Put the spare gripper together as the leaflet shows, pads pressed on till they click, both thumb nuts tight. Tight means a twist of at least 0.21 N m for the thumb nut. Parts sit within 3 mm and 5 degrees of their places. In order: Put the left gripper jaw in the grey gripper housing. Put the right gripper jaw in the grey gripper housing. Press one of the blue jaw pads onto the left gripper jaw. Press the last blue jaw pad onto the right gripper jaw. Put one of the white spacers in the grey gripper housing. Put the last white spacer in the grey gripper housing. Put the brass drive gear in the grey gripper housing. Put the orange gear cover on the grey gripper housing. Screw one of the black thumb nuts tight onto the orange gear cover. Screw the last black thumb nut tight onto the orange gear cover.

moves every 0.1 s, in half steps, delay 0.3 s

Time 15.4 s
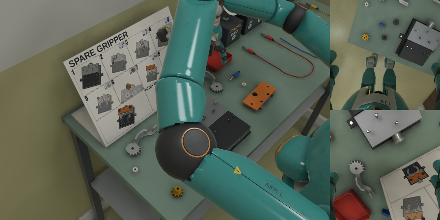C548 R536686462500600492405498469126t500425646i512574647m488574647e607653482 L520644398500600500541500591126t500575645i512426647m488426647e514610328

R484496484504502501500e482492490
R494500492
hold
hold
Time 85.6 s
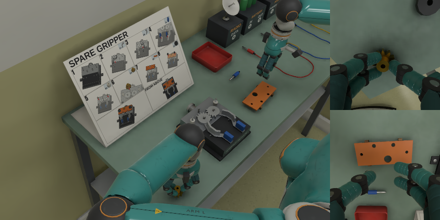C548 R593697470500600500436500423024t500479646i512520647m488520647e668646469 L519722372496600500598504517008t500513646i512487646m488489646e486642310

L526454605499478499500t500491496i500507498e522488601
L529460611500476500500
L532466608501476501500
L532474608500478500500
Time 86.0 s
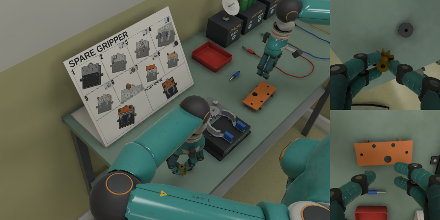C548 R594697470500600500436500423024t500479646i512520647m488520647e668646469 L522708385496600499597504526008t500513646i512487646m488489646e488635322

L532480614500478500500
L530488615501476501500
R501500501 L526498614501476501500
L522512606501478501500
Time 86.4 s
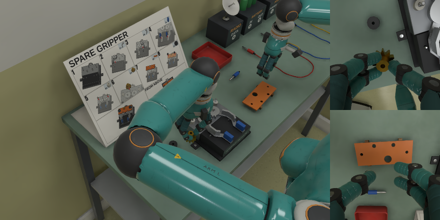C548 R593697470500600500436500423024t500479646i512520647m488520647e668646469 L528701409496600498591504542007t500512645i512487647m488489646e496634344

L519524592501482501500
L513534557503490500500
L507536524504496501500
L498524507
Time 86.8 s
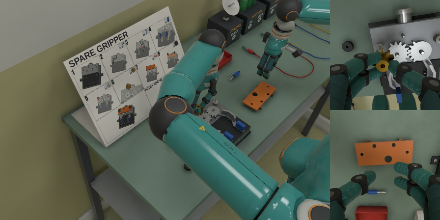C548 R594697470500600500436500423024t500479646i512520647m488520647e668646469 L535700433497600496582505557007t500512645i512487647m488489646e512636365

L499508501
R500500500 L500502500500500500500
hold
hold
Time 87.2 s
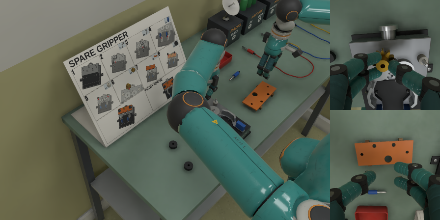C548 R594697470500600500436500423024t500479646i512520647m488520647e668646469 L537707441497600497579504562007t500512645i512487647m488489646e519640371

L497500500504508499500
L494502500509512497500
L497508500506510497500
L499512499
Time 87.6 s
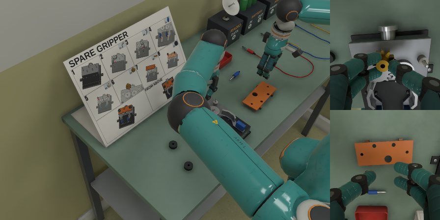C548 R594697470500600500436500423024t500479646i512520647m488520647e668646469 L537707441497600497579504562007t500512645i512487647m488489646e519641371

hold
hold
hold
hold
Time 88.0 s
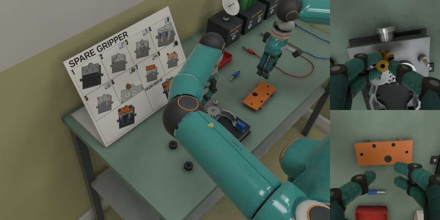C548 R594697470500600500436500423024t500479646i512520647m488520647e668646469 L537708441498600501583501556007t500512645i512487647m488489646e517642369

hold
L500504500
L500510500
L500512500499500501500
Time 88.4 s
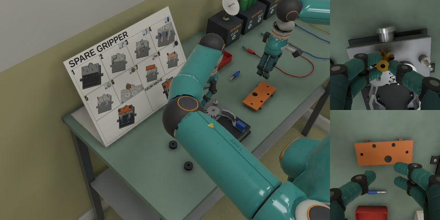C548 R594697470500600500436500423024t500479646i512520647m488520647e668646469 L536709441498600501583501556007t500512645i512487647m488489646e517642369

L500512500
L497512500
L497510500500498500500
L499506499
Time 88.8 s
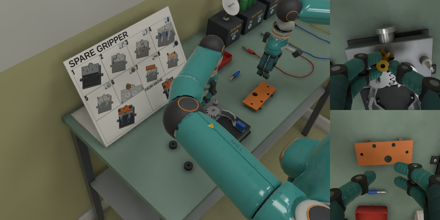C548 R594697470500600500436500423024t500479646i512520647m488520647e668646469 L537710441498600501583501556007t500512645i512487647m488489646e517643370

L500504500501498501500
hold
hold
Lt500494498i500506498m500504499
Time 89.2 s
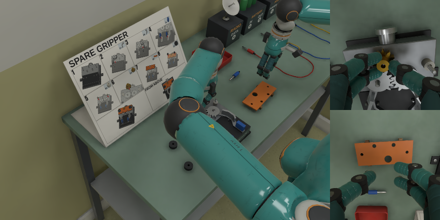C548 R594697470500600500436500423024t500479646i512520647m488520647e668646469 L536712441498600501582502557007t500513645i512488647m488489646e517644370

Lt500498499i500502499m500501499
Lt500501500i500499500m500499500
Lt500502500i500498500m500498500
Lt500503500i500497500m500497500
Lt500504500i500495500m500495500
Lt500509500i500490500m500489500
L500500500t500507500
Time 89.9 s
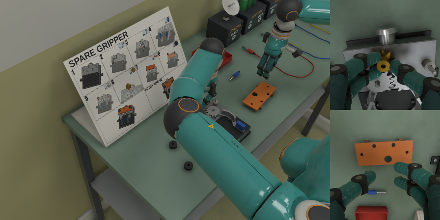C548 R594697470500600500436500423024t500479646i512520647m488520647e668646469 L536712441497600501582502558010t500514645i512487647m488489646e517644370

Li500496500m500490501
Lm500496501
R500504500 L500496500m500500501
R500520500 L500478500m500501500
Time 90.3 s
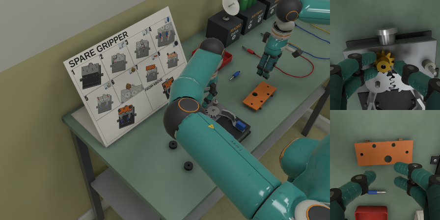C548 R594697470500600500436500423024t500479646i512520647m488520647e668646469 L536713441497600501582502558025t500522645i512478647m488481646e517644370

R500538500 L499456496500498500500
R500554500 L489442472499490499500
R500562500 L477440442500480497500
R500554497 L466458416501472499500
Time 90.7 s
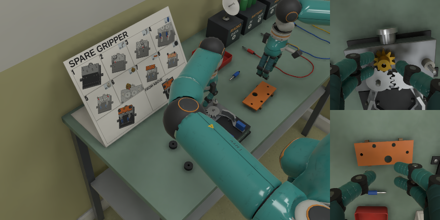C548 R593698470500600500436500423024t500479646i512520647m488520647e668647469 L536711441497600501582502558029t500523645i512478647m488477647e517643369

R499536499 L461480399499466499500
R500518500 L460494392497464497500
L460496392500464497500e441484401
L457494392499464499500e450480396
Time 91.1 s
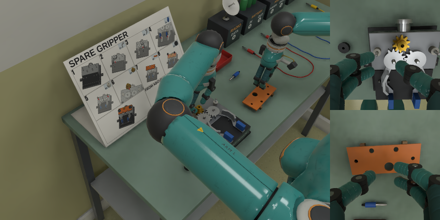C548 R594710470500600499436500423024t500479646i512520647m488520647e668652468 L532699430498600502573501568028t500523645i512478647m488478646e507635359

L455494390497464497500e460484395
L459494397497466497500
L465494409497468497500
L472496430499476499500
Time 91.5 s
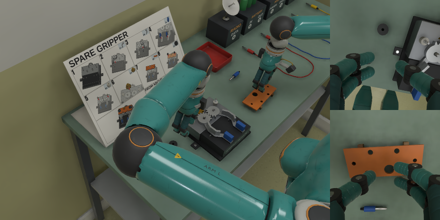C548 R594713470500600500436500423024t500479646i512520647m488520647e668653468 L523697407498600501552500585028t500523645i512478647m488478646e493632338

L480498456499484499500
L489500477
hold
hold
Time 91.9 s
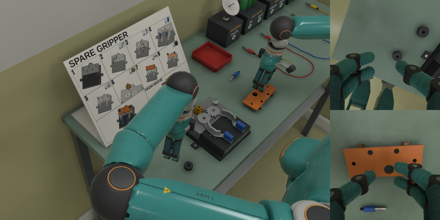C548 R594713470500600500436500423024t500479646i512520647m488520647e668653468 L515696387500600501532499595028t500523645i512478647m488478646e488630317

hold
hold
hold
Rt500488503i500512503m500512503
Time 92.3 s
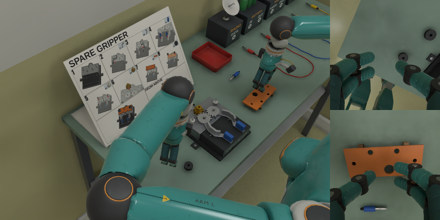C548 R594713470500600500436500423024t500479646i512520647m488520647e668653468 L513696384500600500528500596028t500523645i512478647m488478646e487629314

Rt500460502i500538502m500536502
Rt500441493i500562493m500557495
Rt500435479i500566481m500565482
Rt500455477i500540484m500548480
Ri500525484m500528483
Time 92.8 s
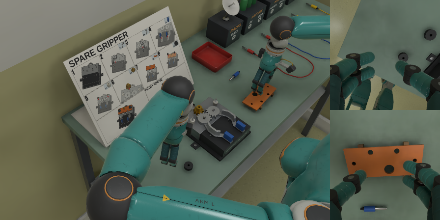C548 R594712470500600500436500423071t500454650i512543651m488542651e668653468 L513696384500600500529500596028t500523645i512478647m488478646e487629314

Rt500492493m500512491
Rt500492493
Rt500496496i500503498
Rt500497497
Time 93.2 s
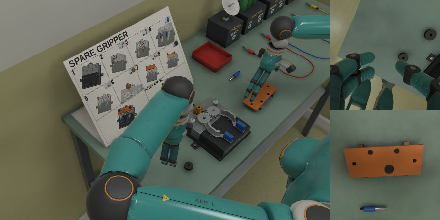C548 R594712470500600500436500423126t500406633i512598632m488599631e668653468 L513696384500600500529500596028t500523645i512478647m488478646e487629315

R500502500t500503502i500495503m500495503
R501510501t500505504i500487508m500488507
R503520500i500489507m500494503
R503522500t500504504i500495503m500495503
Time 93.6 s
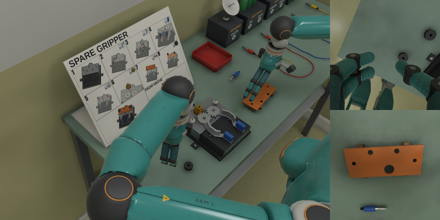C548 R594712470500600500436500423126t500399627i512602629m488601629e668653468 L513696384500600500529500596028t500523645i512478647m488478646e487629315

R500524500t500503503i500498501m500497502
R501536499t500503503
R503546500t500499500i500498501m500499500
R501544501t500503502i500496502m500497502
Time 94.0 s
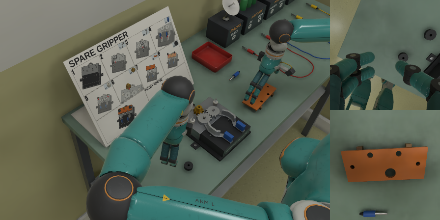C548 R594716470500600500436500423126t500405631i512591636m488593634e669654468 L513696384500600500529500596028t500523645i512478647m488478646e487629315

R500534500t500503502i500500501m500500501
R499518499t500504502i500499501m500499501
Rt500506504i500497502m500496502
Rt500500501i500501499m500500499
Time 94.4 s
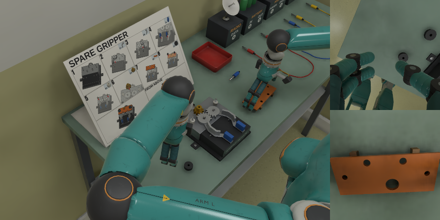C548 R594726470500600500436500423126t500407633i512588637m488590636e669658467 L513696384500600500529500596028t500523645i512478647m488478646e487629315

Rt500499500m500501499
Rt500501501i500496503m500498502
Rt500506504
hold
Rt500505503i500495503m500496503
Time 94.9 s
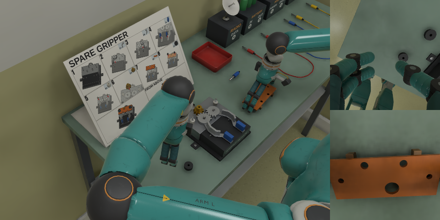C548 R594727470500600500436500423126t500410636i512589637m488589637e668660467 L513696384500600500529500596028t500523645i512478647m488478646e487629314

Rt500504503i500495503m500496503
Rt500504502i500495503m500495503
Rt500504502i500496502m500495503
Rt500504502i500496503m500495503
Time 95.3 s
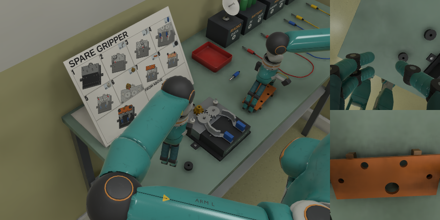C548 R594727470500600500436500423126t500415640i512583641m488585640e668660467 L513696384500600500529500596028t500523645i512478647m488478646e487629315

Rt500497499i500501500m500496503
Rt500498499i500499500m500501500
Rt500507503i500493502m500495502
Rt500517506i500486505m500487504
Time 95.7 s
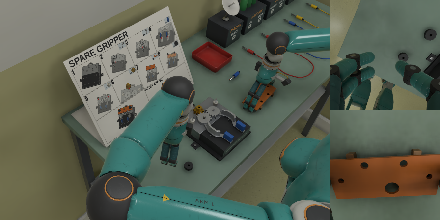C548 R594727470500600500436500423126t500419642i512580644m488580643e668660467 L513696384500600500529500596028t500523645i512478647m488478646e487629315

Rt500522508i500482506m500482506
R500496500 L500500500500496500500t500504500i500496500m500496500
R500478500t500522507i500482506m500483505 L500500500500476500500t500507500i500493500m500493500
R497454500 L501500499500454500500i500494500
R482432493 L503500497500430500500
R464422482500502500500m500483506 L504500496500412500500e501492501
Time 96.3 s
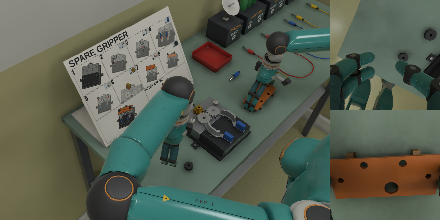C548 R594726470500600500436500423126t500420642i512577644m488577644e668659467 L513696384500600500528500596030t500524645i512477647m488477646e487629315

R441426468 L503500497500404500500
R427436456500504500500e421490510 L503500497500402500500
R413452450500504500500 L503500497500400500500
R406470449500504500500 L504500496500400500500
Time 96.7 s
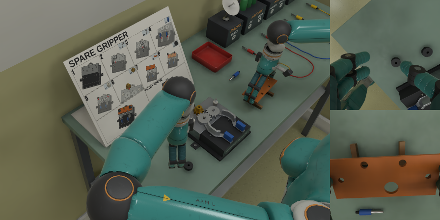C548 R590713468500600500436500424126t500420642i512577644m488577644e665655469 L514696384500600500479500598042t500530645i512471647m488471646e487629314

R403488446499504499500 L504502496500402500500e501492501
R405496447500504500500 L501500499500410500500
R405502444500504500500 L500500497500430500500
R405502444501504501500 L500500497500452500500
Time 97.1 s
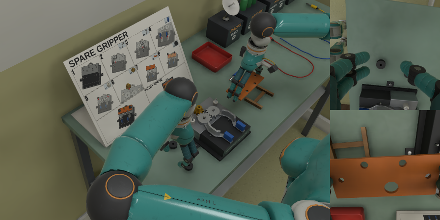C548 R572703458500600500433500425126t500420642i512577644m488577644e645655470 L515696383500600500418500557042t500530645i512471647m488471646e488628314

R412510449 L501500499500476500500
R427518456499502501500
R455528474499502501500
R482532490 L500500500500500500500
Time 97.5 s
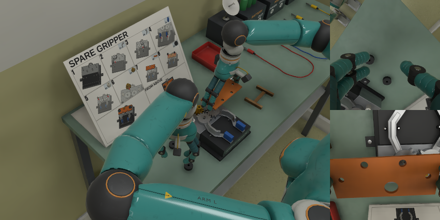C548 R551703446500600500431500428126t500420643i512577644m488577644e622657465 L515696383500600500400500507042t500530645i512471647m488471646e488626314

R496522499
hold
hold
hold
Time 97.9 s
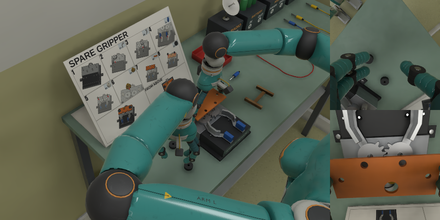C548 R540708440500600500430500428126t500420643i512577644m488577644e612660459 L515696382500600500400500504042t500530645i512471647m488471646e488626314

R500504500
R501508499501502499500
R500512497
R499514499
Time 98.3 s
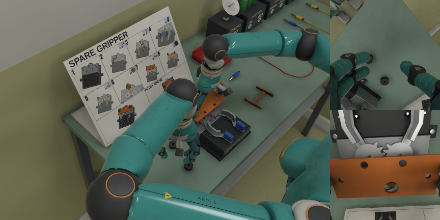C548 R540709440500600500430500428126t500420643i512577644m488577644e612661459 L515696382500600500400500504042t500530645i512471647m488471646e488626314

R500510500
hold
Rt500520507i500481506m500482506
hold
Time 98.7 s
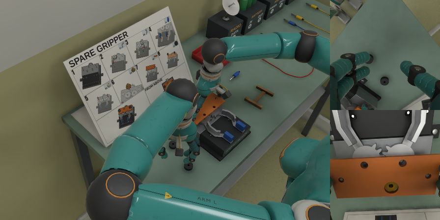C548 R540712440501600500430501429126t500420643i512577644m488577644e611662459 L515696382500600500400500504042t500530645i512471647m488471646e488626314

R500500500
R500506500501498501500
R503510500
R503512500t500522507i500484505m500484505
R501514501
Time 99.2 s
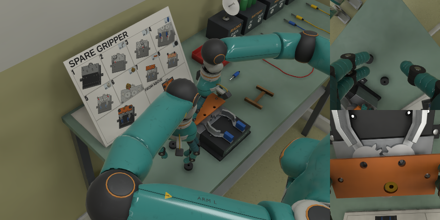C548 R540712440500600500430500429126t500419642i512576645m488576645e612662459 L515696382500600500400500504042t500530645i512471647m488471646e488626314

hold
hold
Rt500516506i500487505m500488504
Rt500505502i500496502m500496502
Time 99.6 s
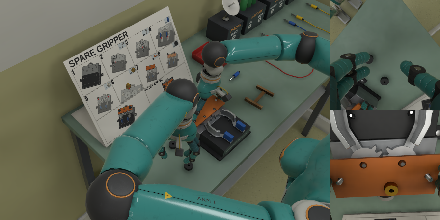C548 R540715440500600501430500428126t500420642i512576645m488576645e612663459 L515696382500600500400500504042t500530645i512471647m488471646e488626314

Rt500499500i500501500m500501500
Rt500498499i500501499m500502499
R500502500t500497498i500502498m500502498
Rt500496497i500503497m500503497
Rt500490493i500511492m500511492
Rt500493495i500510494m500509494
Ri500506497m500506497
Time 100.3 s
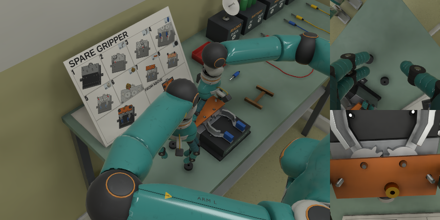C548 R540715440500600501430500428126t500417641i512580643m488580643e612664459 L515696382500600500400500504042t500530645i512471647m488471646e488626314

hold
R500496500 L501504501
R500474500t500501501 L512518513
R503450503500494500500 L525536526
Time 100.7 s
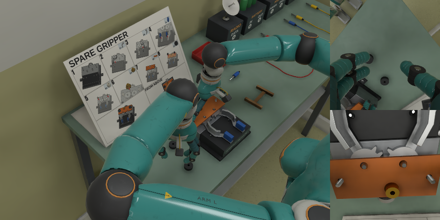C548 R540715440500600501430501428126t500409635i512589637m488589637e612664459 L515696382500600500400500504042t500530645i512471647m488471646e488626314

R521438519500468500500 L536552540
R542440535499440499500 L540562547e509532567
R560460548499420499500 L536554540e510526557
R567480552499408499500 L525536526
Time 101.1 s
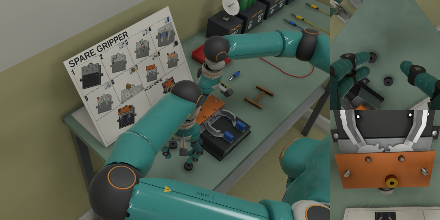C548 R541710440500600501432501427126t500410636i512589637m488589637e612661459 L518700385500600500400500504042t500530645i512471647m488471646e488629318

R568488554500402500500e577478528 L514518512
R571490554500402500500e579476524 L504506504
R574490557499402499500
R574492557499402499500
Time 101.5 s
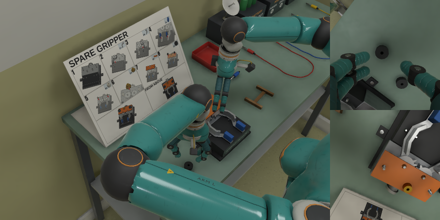C548 R552701449500600500481500402126t500410636i512589637m488589637e624655466 L525711393500600500400500504042t500530645i512471647m488471646e490634330

R571488556500404500500
R563488551500412500500
R549490539501430499500
R533494526501452499500
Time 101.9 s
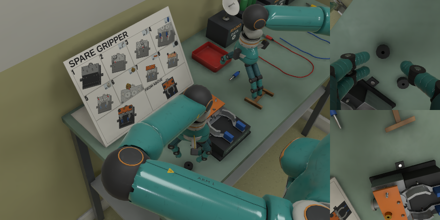C548 R570698463500600500560500420126t500410636i512589637m488589638e642650470 L526712394500600500400500504042t500530645i512471647m488471646e490635331

R517498514500476500500
hold
hold
hold
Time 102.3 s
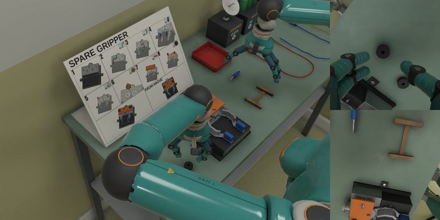C548 R580696470500600500589500455126t500410636i512589637m488589638e654647471 L526712394500600500400500504042t500530645i512471647m488471646e490635331

L501518499
L503536500
R500500500 L503550500
L501552501
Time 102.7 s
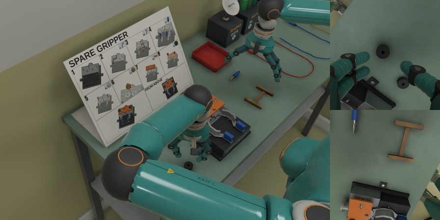C548 R580696471500600500590500456126t500410636i512589637m488589638e655647471 L526712394500600500400500504042t500530645i512471647m488471646e490635331

L500546500
L500532503
L500516503
L500506500
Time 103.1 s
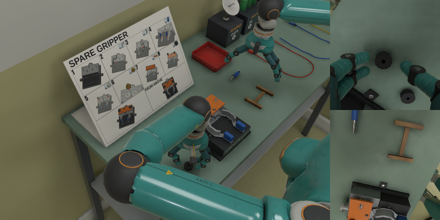C548 R580696471500600500589500455126t500410636i512589637m488589638e655647471 L526722394500600500400500504042t500530645i512471647m488471646e490641332

hold
hold
Lt500496500i500505500m500504500
Lt500495500m500505500
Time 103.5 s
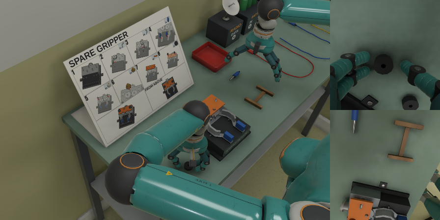C548 R580696471500600500589500455126t500410636i512589637m488589638e655647471 L526726394500600500400500504042t500530645i512471647m488471646e491644333

Lt500495500i500505500
Lt500495500i500505500m500505500
Lt500495500i500505500m500505500
Lt500495500i500505500m500505500
Lt500495500i500505500m500505500
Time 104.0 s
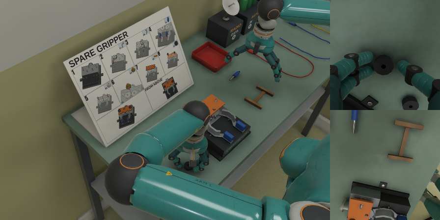C548 R580696471500600500589500455126t500410636i512589637m488589638e655647471 L526726394500600500400500504032t500525645i512476647m488476646e491644333

Lt500495500i500505500m500505500
Lt500498500i500505500m500505500
Lt500498499i500502499m500501499
Lt500493497i500505498m500505498
